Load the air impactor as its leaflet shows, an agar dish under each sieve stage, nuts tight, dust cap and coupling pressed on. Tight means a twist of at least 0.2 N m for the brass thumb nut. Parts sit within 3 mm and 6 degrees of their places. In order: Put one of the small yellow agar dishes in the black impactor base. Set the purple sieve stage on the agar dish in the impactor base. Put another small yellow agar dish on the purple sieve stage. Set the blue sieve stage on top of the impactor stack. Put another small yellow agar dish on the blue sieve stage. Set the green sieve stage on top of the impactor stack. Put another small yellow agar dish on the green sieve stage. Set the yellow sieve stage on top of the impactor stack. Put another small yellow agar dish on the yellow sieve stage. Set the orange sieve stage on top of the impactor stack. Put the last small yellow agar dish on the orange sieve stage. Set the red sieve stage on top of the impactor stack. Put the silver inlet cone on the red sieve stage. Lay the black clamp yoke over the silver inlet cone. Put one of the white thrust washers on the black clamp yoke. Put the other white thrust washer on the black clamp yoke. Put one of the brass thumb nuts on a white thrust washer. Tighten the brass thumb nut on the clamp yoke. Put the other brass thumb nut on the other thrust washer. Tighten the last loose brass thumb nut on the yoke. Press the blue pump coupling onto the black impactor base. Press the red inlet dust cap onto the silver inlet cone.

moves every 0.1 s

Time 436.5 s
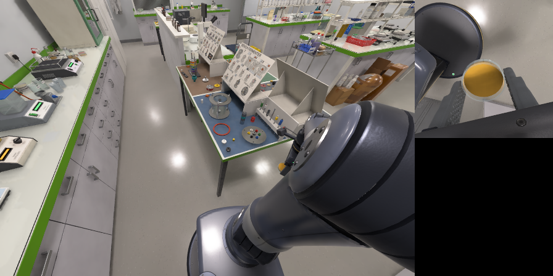C549 R579624321500600500559500581053e533523265 E494549

B504552431
B505556426
B506557424
B506559421
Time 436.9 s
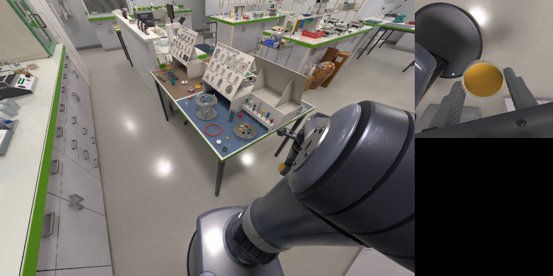C549 R579624321500600500559500581053e533523265 E494549

B506561419
B506563417
B506563417
B506563415
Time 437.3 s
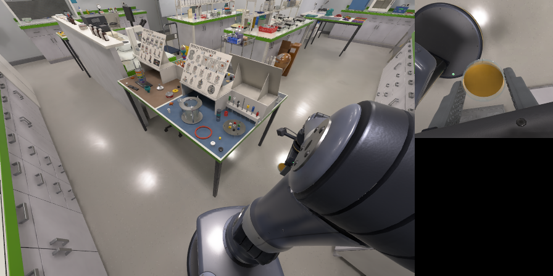C549 R579624321500600500559500580053e530523265 E494549

B506563416
B506563417
B506562417
B506560419
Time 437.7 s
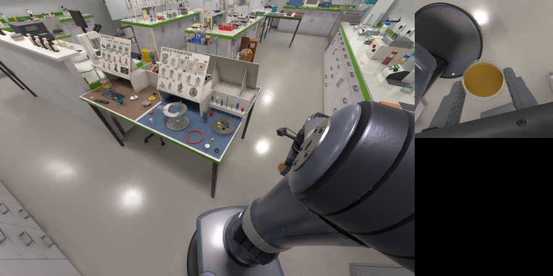C549 R579624321500600500559500580053e534523265 E494549

B506559422
B506557425
B505555427
B504550433
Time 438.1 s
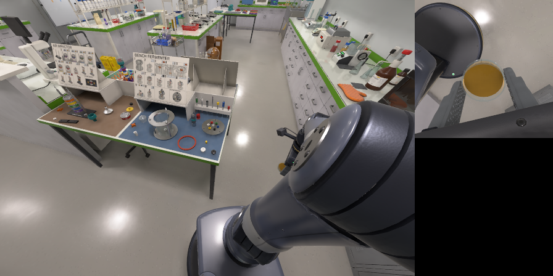C549 R579624321500600500559500581053e531523265 E494549

B504547437
B503544442
B503540447
B503536453
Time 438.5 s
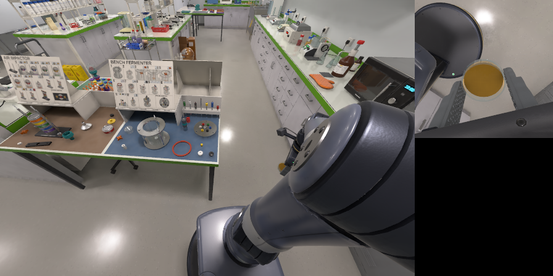C549 R579624321500600500559500581053e532523265 E494549

B502531458
B501526464
B501521472
B501517478
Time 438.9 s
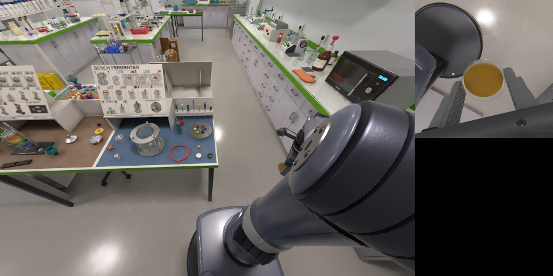C549 R579624321500600500559500581053e533523265 E494549

B500512485
B500507492
hold
hold
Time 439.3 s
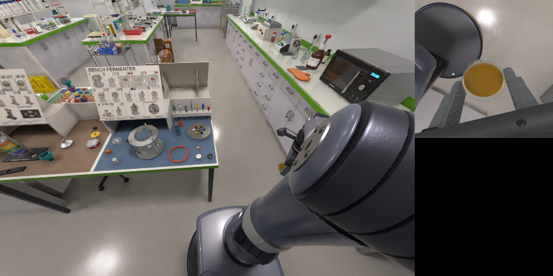C549 R579624321500600500559500581053e534523265 E494549

hold
hold
hold
B500501500
B500504500
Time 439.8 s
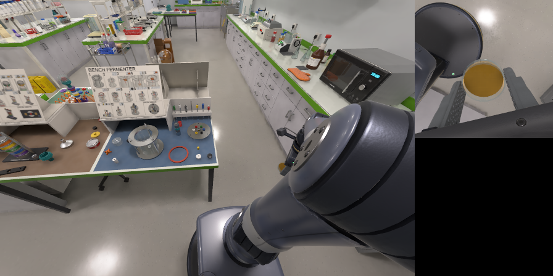C549 R579624321500600500559500581053e533523265 E494549

B501508500
B502513500
B503518499
B503522499
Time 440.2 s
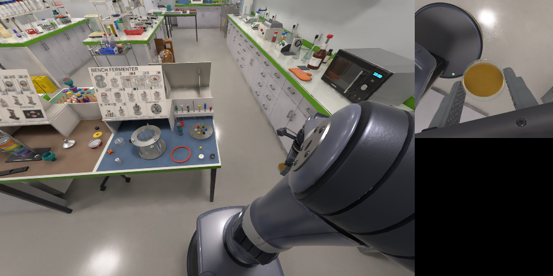C549 R579624321500600500559500581053e533523265 E494549

B503526500
B504531500
B505536499
B505540499
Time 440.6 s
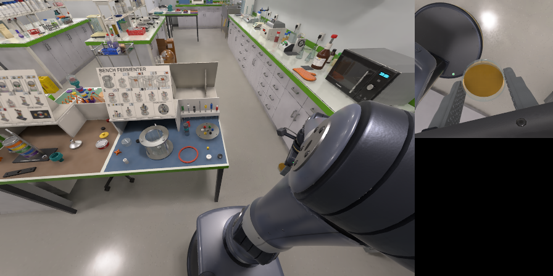C549 R579624321500600500559500581053e533523265 E494549

B506543499
B506546499
B507551499
B507554499
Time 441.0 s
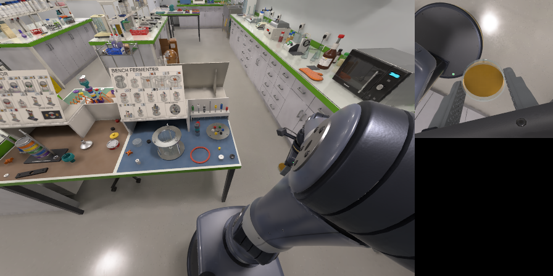C549 R579624321500600500559500581053e533523265 E494549

B508557499
B508559499
B508563499
B508565499
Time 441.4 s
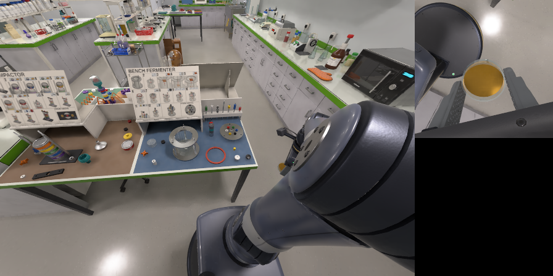C549 R579624321500600500559500581053e533523265 E494549

B509567499
B509569499
B509571499
B509571499
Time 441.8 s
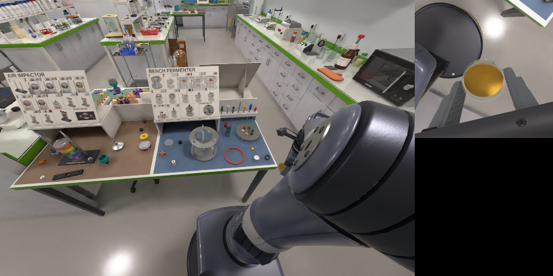C549 R579624321500600500559500580053e534523265 E494549

B510574499
B510575498
B510575498
B510575499
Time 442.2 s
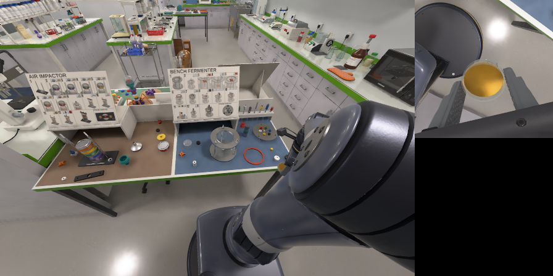C549 R579624321500600500559500580053e533523265 E494549

B510576499
B510574499
B510574499
B510572499
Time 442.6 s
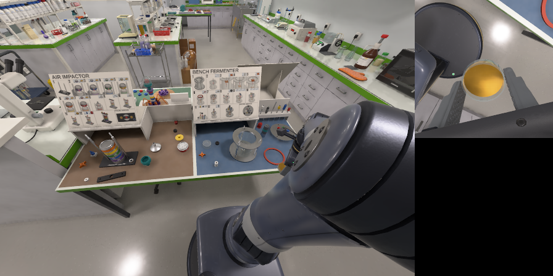C549 R579624321500600500559500581053e533523265 E494549

B510571498
B509569498
B509568499
B509566499
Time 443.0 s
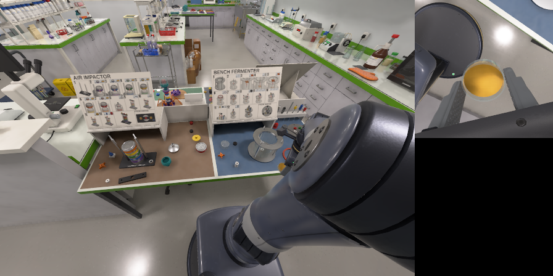C549 R579624321500600500559500581053e533523265 E494549

B508564499
B508561499
B508557499
B507555499
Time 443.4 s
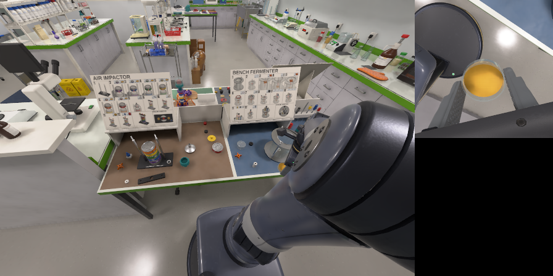C549 R579624321500600500559500581053e533523265 E494549

B506552499
B506549499
B506545499
B506540499
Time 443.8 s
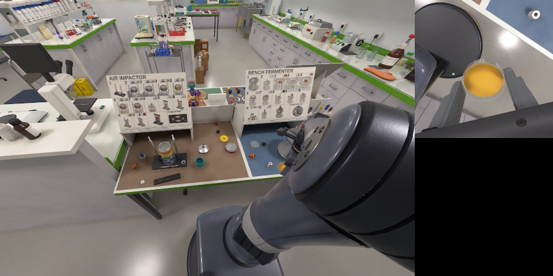C549 R579624321500600500559500580053e534523265 E494549

B505536500
B504533500
B504528499
B503524499
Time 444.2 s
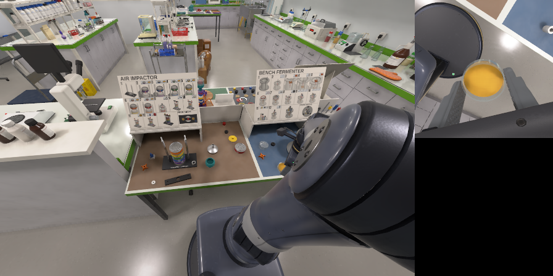C549 R579624321500600500559500580053e534523265 E494549

B503520500
B502515500
B501510500
B501505500
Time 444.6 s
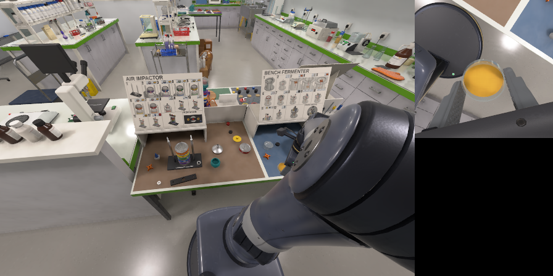C549 R579624321500600500559500580053e534523265 E494549

hold
hold
hold
hold
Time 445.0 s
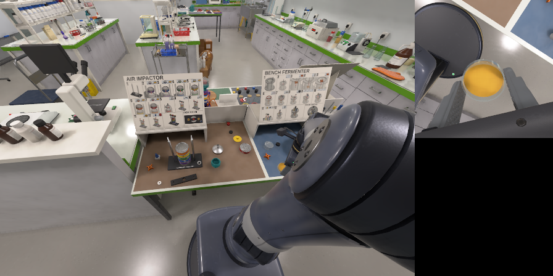C549 R579624321500600500559500581053e533523265 E494549

R488499504
R475498509
R463497514
R456496518
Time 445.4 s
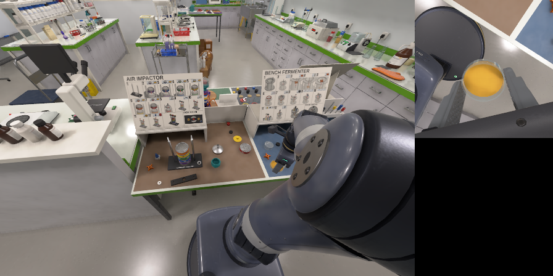C549 R570623325500600500559500581053e532523262 E494549

R451496520
R450497520
R450496519500499501500
R451495518
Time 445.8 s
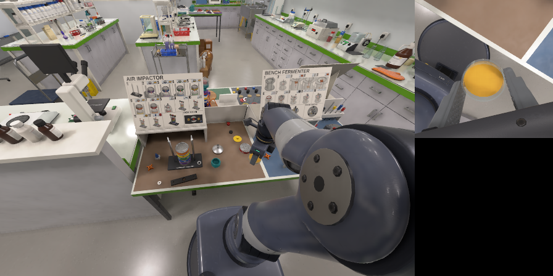C549 R548622333501600499559500581053e534523261 E494549

R452496518
R453497518
R452497519
R451497520
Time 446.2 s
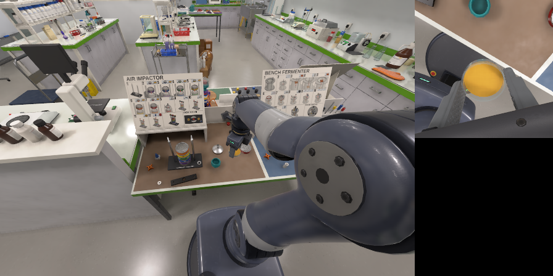C549 R528620341501600500559500581053e535523267 E494549

R452496520
R452496520
R452497520501499501500
R452497519
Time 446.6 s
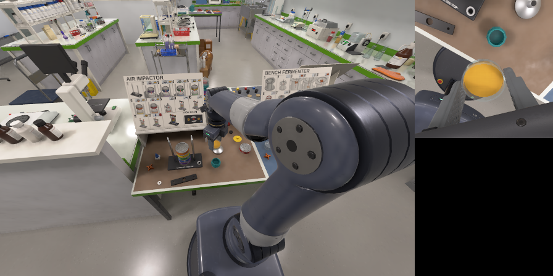C549 R507619350501600500558500581053e531524278 E494549

R452496519
R451496519
R452496519
R453498519
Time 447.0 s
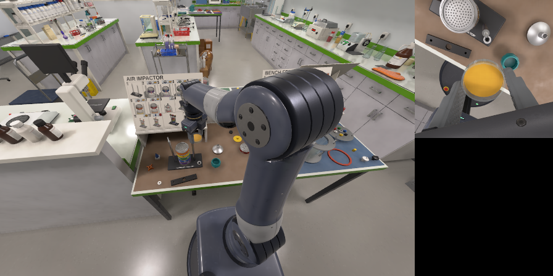C549 R485617358500600500558500582053e523526289 E494549

R454504519
R457513518500499501500
R471528512
R486541505
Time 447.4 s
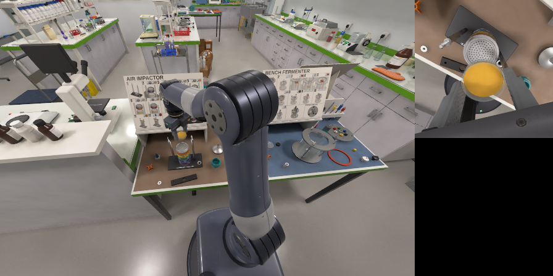C549 R468624365500600500557500582053e512532300 E494549

R497540500
R501534499
R502527498
R502520499500500500500
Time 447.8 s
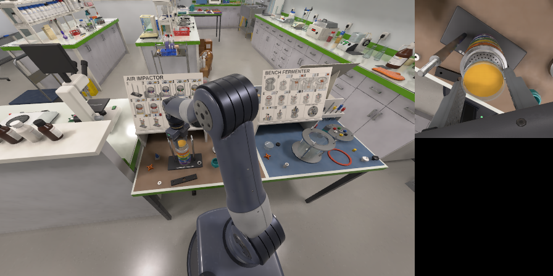C549 R467639365500600500557500582053e508536306 E494549

R501511500
hold
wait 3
R501499499
hold
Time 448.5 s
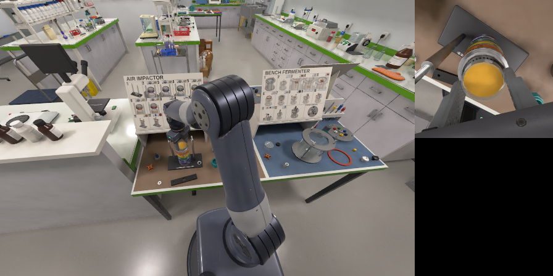C549 R467642365500600500557500582053e507537307 E494549

R502499499
R502499499
hold
hold
R500502500
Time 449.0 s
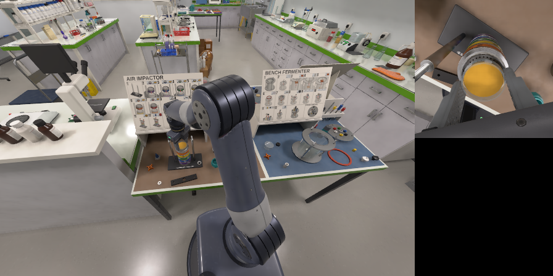C549 R467642365500600500557500582053e507537307 E494549

R499504501
R499505501
R500505500
hold
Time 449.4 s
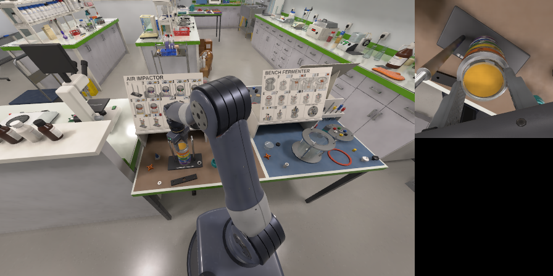C549 R466645365500600500557500582053e506538308 E494549

hold
hold
R501500499500500500515
hold
hold
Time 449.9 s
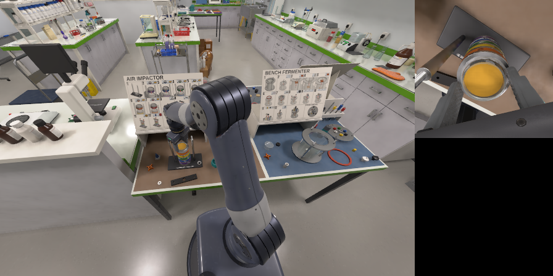C549 R466645365500600500557500582065e506538308 E494549

hold
hold
hold
R501486500
R502471500
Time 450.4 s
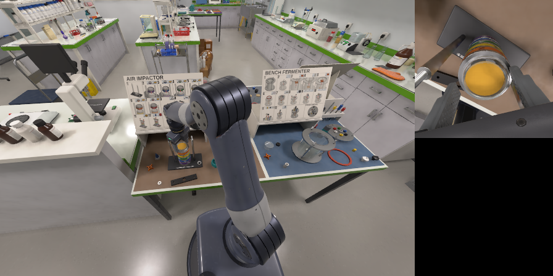C549 R466643365500600500557500582068e507537307 E494549

R503457500
R507451499
R521458498
R536470497
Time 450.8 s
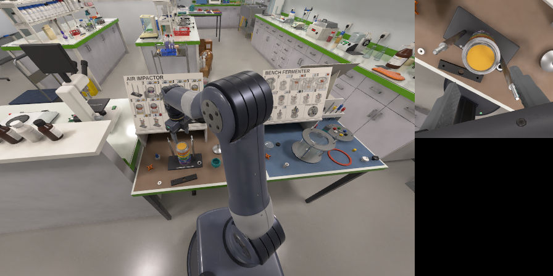C549 R471624365500600500557500582068e513532300 E494549

R546492495
R548511493
R549520493
R549521495
